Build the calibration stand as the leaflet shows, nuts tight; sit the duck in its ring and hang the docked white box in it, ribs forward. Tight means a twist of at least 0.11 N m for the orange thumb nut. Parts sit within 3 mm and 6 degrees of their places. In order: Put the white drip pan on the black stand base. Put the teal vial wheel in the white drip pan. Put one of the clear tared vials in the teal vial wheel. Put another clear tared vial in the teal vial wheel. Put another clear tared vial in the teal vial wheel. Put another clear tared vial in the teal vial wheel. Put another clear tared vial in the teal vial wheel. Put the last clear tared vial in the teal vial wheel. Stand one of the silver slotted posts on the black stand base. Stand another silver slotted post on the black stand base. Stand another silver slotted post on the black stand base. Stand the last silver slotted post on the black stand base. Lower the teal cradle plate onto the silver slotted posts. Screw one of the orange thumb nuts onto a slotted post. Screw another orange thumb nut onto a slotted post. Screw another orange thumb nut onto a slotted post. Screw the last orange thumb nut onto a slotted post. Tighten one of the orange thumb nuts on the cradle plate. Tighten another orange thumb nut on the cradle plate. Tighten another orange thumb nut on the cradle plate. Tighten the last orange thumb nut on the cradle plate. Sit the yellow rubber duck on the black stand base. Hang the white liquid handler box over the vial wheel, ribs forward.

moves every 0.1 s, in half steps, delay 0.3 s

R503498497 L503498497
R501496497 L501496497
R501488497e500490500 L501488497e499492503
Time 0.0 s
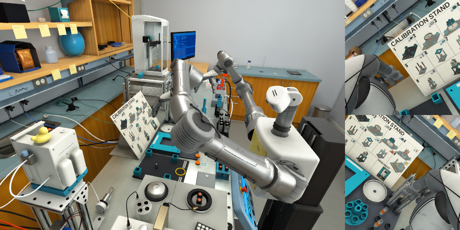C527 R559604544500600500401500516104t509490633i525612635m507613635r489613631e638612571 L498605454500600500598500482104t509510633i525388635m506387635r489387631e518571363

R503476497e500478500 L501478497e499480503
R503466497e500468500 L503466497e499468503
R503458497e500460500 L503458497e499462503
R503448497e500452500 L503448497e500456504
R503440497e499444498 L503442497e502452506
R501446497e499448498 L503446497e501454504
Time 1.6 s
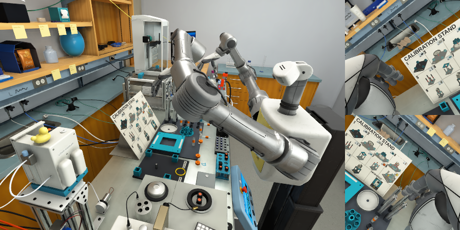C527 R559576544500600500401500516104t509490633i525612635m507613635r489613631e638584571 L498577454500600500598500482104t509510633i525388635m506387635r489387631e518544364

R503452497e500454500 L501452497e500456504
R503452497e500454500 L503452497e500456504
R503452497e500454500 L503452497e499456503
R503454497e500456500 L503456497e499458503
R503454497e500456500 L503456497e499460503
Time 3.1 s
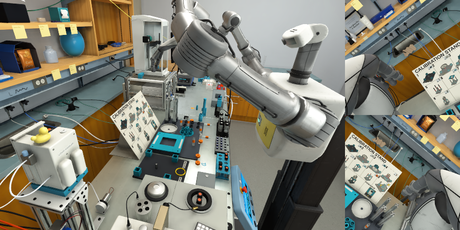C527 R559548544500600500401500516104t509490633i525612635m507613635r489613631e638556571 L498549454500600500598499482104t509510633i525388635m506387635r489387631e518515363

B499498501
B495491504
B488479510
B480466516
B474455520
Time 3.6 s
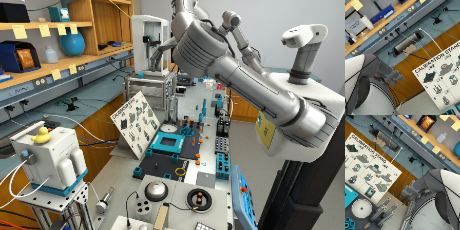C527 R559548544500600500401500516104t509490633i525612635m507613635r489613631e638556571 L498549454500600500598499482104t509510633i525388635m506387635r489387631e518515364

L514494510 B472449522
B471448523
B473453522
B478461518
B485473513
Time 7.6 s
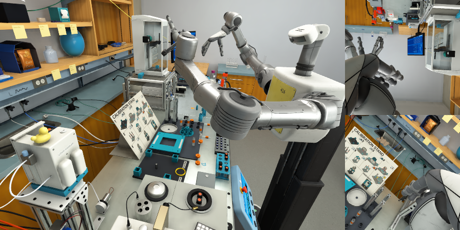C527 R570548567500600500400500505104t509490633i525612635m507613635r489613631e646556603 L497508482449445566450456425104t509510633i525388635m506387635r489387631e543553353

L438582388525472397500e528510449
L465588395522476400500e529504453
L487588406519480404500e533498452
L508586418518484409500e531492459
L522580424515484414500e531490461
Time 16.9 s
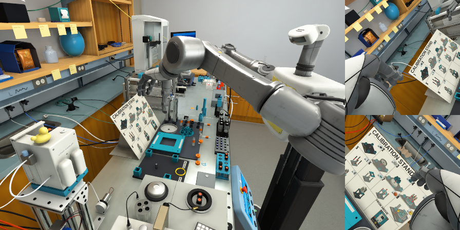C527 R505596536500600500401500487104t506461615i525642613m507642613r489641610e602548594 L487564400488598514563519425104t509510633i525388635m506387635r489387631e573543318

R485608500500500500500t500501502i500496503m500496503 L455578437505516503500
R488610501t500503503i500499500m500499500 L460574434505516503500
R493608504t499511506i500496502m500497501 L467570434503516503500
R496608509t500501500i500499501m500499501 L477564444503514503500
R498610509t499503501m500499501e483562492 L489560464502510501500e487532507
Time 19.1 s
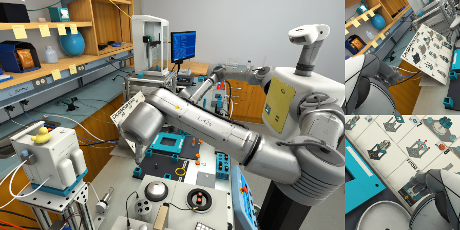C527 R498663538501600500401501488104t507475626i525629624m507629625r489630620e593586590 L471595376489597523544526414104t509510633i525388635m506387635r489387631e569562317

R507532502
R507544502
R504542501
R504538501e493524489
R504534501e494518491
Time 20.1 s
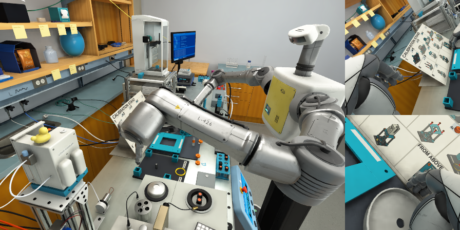C527 R499676539501600500401501488104t507475626i525629624m507629625r489630620e593593588 L471595377489597523544526414104t509510633i525388635m506387635r489387631e569562317

Rt501504501i500495504m500495504r500496504
Rt501507503i500492506m500491506r500492506
Rt501509504i500490506m500490506r500490507
Rt501509505i500489506m500489506r500489506
Rt499494497i500489505m500489504r500490505
Rt499501500i500496501m500498500r500496502
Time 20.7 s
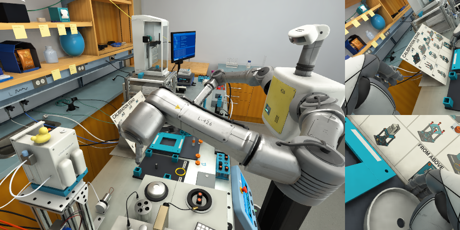C527 R499676538501600500401501488104t508481628i525623629m506622630r489623625e593593588 L471595376489597523544526414104t509510633i525388635m506387635r489387631e569562317

Rt499522505i499490502m500496499
Rt500542507i499484503m500493500
Rt500546506i499480504m500489501
R500496500t501546503i499476505m500483503r500492502
R498476499t501547502i498473506m500482503r500490502
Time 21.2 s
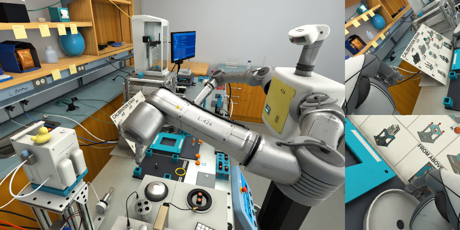C527 R500676538501600500401501488104t508481629i525614633m506616633r489615631e594593588 L471595376489597523544526414104t509510633i525388635m506387635r489387631e569562317

R496454491t501545501i498472506m500481503
R492448461t501544501i497470506
R489460424500502500500t501543501i497468507m500479503
R485472401500504500500t500542501
R485484392500506500500t500540501i497469506e440524449
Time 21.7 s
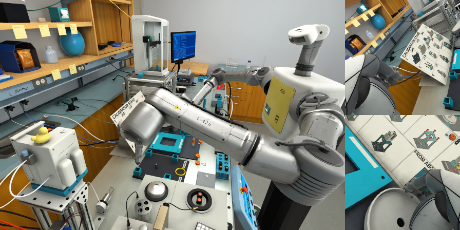C527 R499670537501600500401501488104t508487631i526618632m507619633r488617630e593591589 L471595377489597523544526414104t509510633i525388635m506387635r489387631e569562317

R484490388500508500500t500536501i497472506m500480502r502489502
R484494388500508500500t500533502i497474506m500482502r502490502
R487496390500508500500t499531502i497475506
R489498391500508502500t499529502i497476506m500483502e442532424 L504496501
R489494393500508502500t499528502e442526420
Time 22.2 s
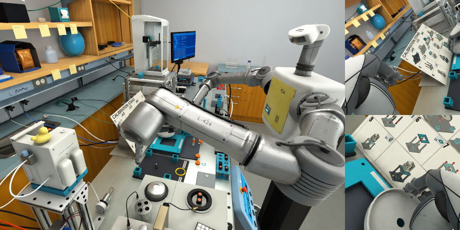C527 R494665511501600500400501493104t508486631i526618632m507619633r488616630e581594579 L471595376489597523544526414104t509510633i525388635m506387635r489387631e569562317

R489490393500508500500t499534502i497473506m500481502r502489503e443520415
R489488393500508500500t500540501i496469506m500479502r502488503e446518410
R489488393500508502500t500542501r502487503e449516406
R489486391500508502500t500542501i496469506r502486503e454514400
R489484391500508500500t500542501e457508395
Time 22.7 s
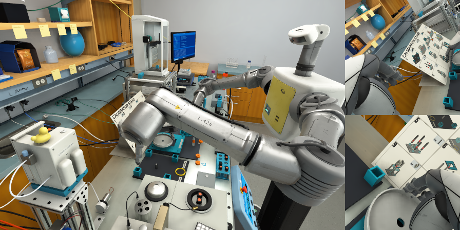C527 R491664483501600500400501501104t508486631i526618632m507619633r488616630e566602560 L471595376489597523544526414104t509510633i525388635m506387635r489387631e569562317

R487480392500508500500t500542501e460502392
R487482392500508502500t500542501e466500389
R489488398499508502500t500542501e474500391
R489496406499508502500t500542501r502486503e482500397
R492514436t500542501
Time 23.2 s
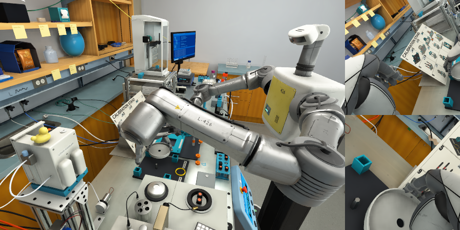C527 R487661455501600500400501508104t508486631i526618633m507619634r488616630e555604535 L471595376489597523544526414104t509510633i525388635m506387635r489387631e569562317

R495526464500504502500t500540501i496471506m500480502
R499522490t499536502i496473506m500482502
Rt499534502i496474506
Rt499532502i496475506m500483502
Rt499530502i496476506
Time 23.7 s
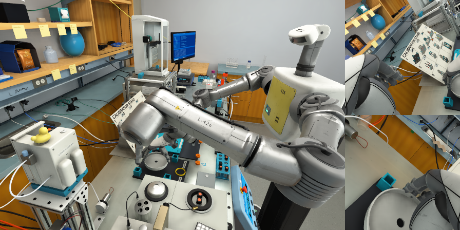C527 R484664437501600501401501514104t508486631i526618633m507619634r488616630e551606513 L471595376489597523544526414104t509510633i525388635m506387635r489387631e569562317

Rt499529502m500484502
Rt499535502i496473506m500482502
Rt499540501i496470506m500480502r503485503
R501498504t499541501i496469506r503484503
Rt499541501
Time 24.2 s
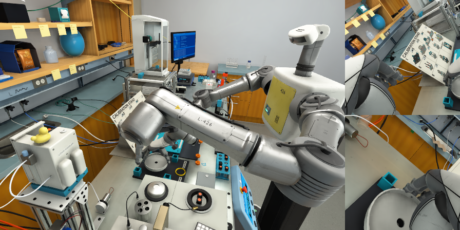C527 R484664437500600500401500514104t508486631i525618633m506619634r488616630e551606513 L471595376489597523544526414104t509510633i525388635m506387635r489387631e569562317

Rt499541501
Rt499541501
Rt499541501
R505500503496500499500t499535502i496473506m501482502
R507502502491500498500t498533502i495475506m501483502r503485503
R507506502491500498500t498531502i495476506m501484502
R505508503t498530502i495477506
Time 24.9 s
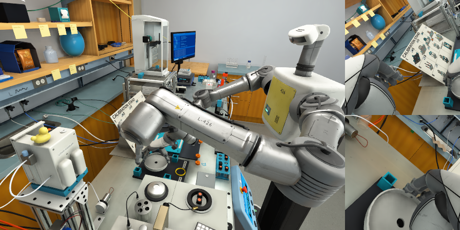C527 R484664437500600500401500514104t508486631i525618633m506619634r489616631e551606513 L471595376489597523544526414104t509510633i525388635m506387635r489387631e569562317

R502510501t498528502
R502510501t498527502i496478506m500485502
R502508501t498538502i496472506m500482502r503483503
Rt499540501i495470506m501481502
R502500501t499541501
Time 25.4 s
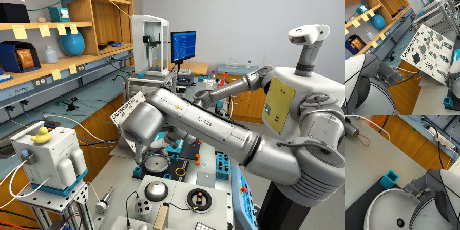C527 R484667437501600496401502514104t508486631i525618633m507619634r489616631e553609514 L471595376489597523544526414104t509510633i525388635m506387635r489387631e569562317

Rt499541501
Rt499541501
R502502501t498541501r503482503
R502514501t498541501
R503524503t498539502i495472506
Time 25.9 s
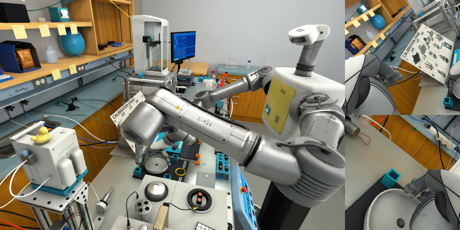C527 R484668437501600496401502514104t508486631i525618633m507619634r489616631e553609514 L471595376489597523544526414104t509510633i525388635m506387635r489387631e569562317

R503526503499500502500t498535502i495474506m501483502r503483503
R502520501t498533502i495476506m501484502
Rt498531502i495477505m501485501r503484503
R502500501t497529502i495478505
Rt497528502m501486501
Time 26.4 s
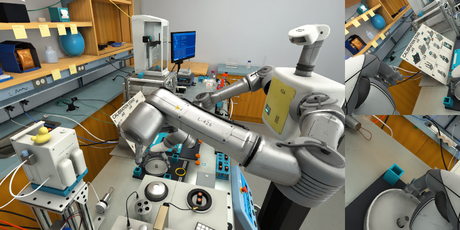C527 R484673437501600495401501514104t508485631i525618633m507618634r489615631e554612513 L471595376489597523544526414104t509510633i525388635m506387635r489387631e569562317

Rt497527502
Rt498513502i498490503m500493501r502492502
Rt500499500i500499500m500499500r500499500
Ri500501500m500501500r500501500
Rm500501499r500501499
Rt500502501i500501499m500501499r500501499
Rt500501500m500501499r500501499
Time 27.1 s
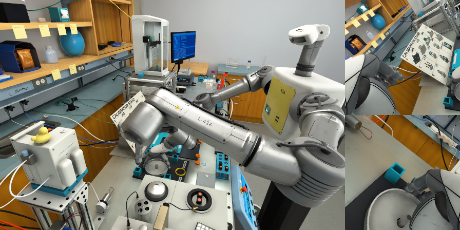C527 R484674437500600495401501514104t508484630i525618632m506619633r489616631e554613513 L471595376489597523544526414104t509510633i525388635m506387635r489387631e569562317

Rt500497499i499505496m500504497r500505497
Rt499492495i499507494m500506495r500507495
Rt499492495i500508494m500508494r500508494
Rt499493496i500508494m500509493r500508494
Rt500498499i500504497m500505495
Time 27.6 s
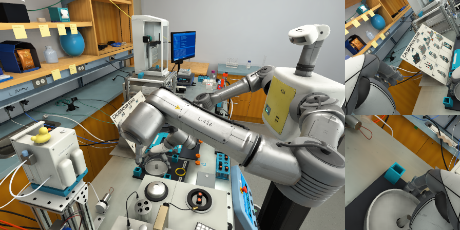C527 R484674437500600495401501514104t508482630i525621631m506622631r488619629e554613513 L471595376489597523544526414104t509510633i525388635m506387635r489387631e569562317

Ri500501499m500501498
R503484503i500498501m500498501e493486498
R503458503m500498502
R503450503m500498502r500499500
R503470503
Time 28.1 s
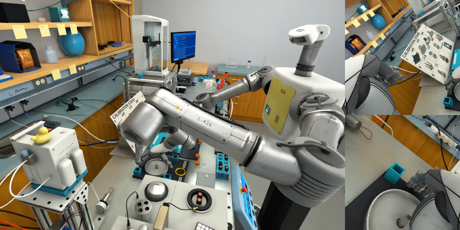C527 R484674437500600495401501514104t507473625i525630623m507631623r488630621e554613513 L471595376489597523544526414104t509510633i525388635m506387635r489387631e569562317

hold
hold
hold
R519480534500494500500t501504501i500498502m500496503r500498502
R538464567500490500500t501508503i500494505m500493505r500494505
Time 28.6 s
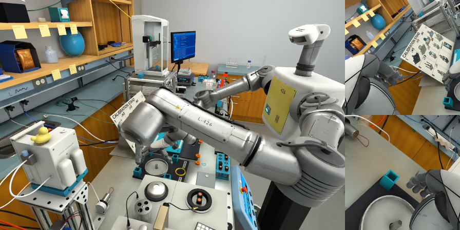C527 R484667437500600495401501514104t507474625i525629624m507629625r488629621e553609515 L471595376489597523544526414104t509510633i525388635m506387635r489387631e569562317

R550466592500488500500t501510504i500491506m500490506r500491506e513484608
R554480598502486500500t501510505i500489506m500490506r500490507
R554488600502486500500t501508504i500489506m500489505r500490506
R552488598501486498500t500504502i500490505m500489503r500489504
R552488598501486498500t500499500i500490503m500489502r500489501e541476603
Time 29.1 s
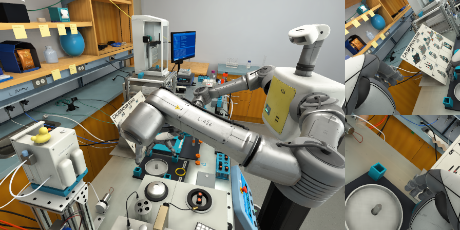C527 R491662450500600495400500507104t508483629i524621630m506620631r488621627e554607529 L471595376489597523544526414104t509510633i525388635m506387635r489387631e569562317

R552488600502486500500t500499499i500490501m500490500r500489500
R553490604502486500500t500502501i500491500m500490500r500490500
R552488607501486498500t501506502i500491500m500490500r500490500
R551486605501486498500t501509502i500491500m500490500r500490500e565458595
R553484602502486500500t502510501i500490500m500490500r500490500e570452590
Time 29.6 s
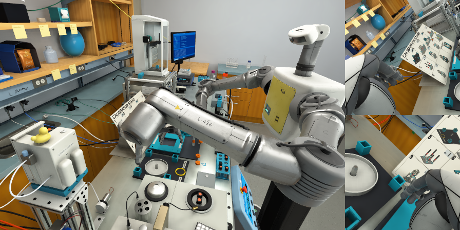C527 R504659475500600497400499495099t508487631i524603636m506602635r488603631e565603557 L471595376489597524544526414104t509510633i525388635m506387635r489387631e569562317

R553482602502486500500t501508500i500490500m500489500r500490500e577448584
R553480604502486500500t501508500i500490500m500489500r500489500e584442580
R553480604502486500500t501508500i500494500m500495500r500495500
R553482604502486500500t502510500i500495500m500497500r500496500
R550484601501486498500t502510500i500496500
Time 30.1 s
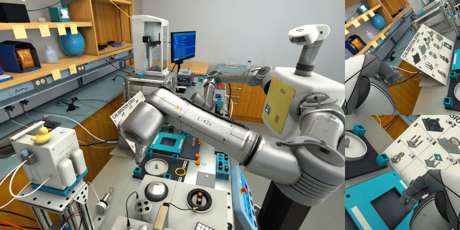C527 R517655501500600499402500482069t510501634i524588636m506585635r488586631e584593582 L471595376489597524544526414104t509510633i525388635m506387635r489387631e569562317

R544492594501488498500t502511500
R535510572t501506500
R524524546500498500500t501505500
R511520520t501505500
Rt500503500i500498500m500499500
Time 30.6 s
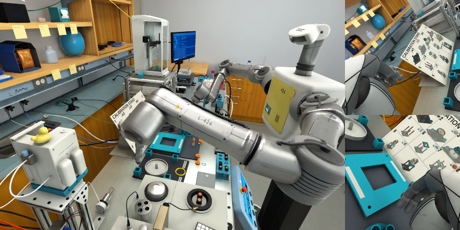C527 R529652527500600500404500471048t513516634i524580636m506580635r488581631e608577598 L471595377489597523544526414104t509510633i525388635m506387635r489387631e569562317

R502500500t501510499i500493499m500496499
Rt500501500i501500500m501500500
R504500499m500501500
R502514500i500504500
R502532500
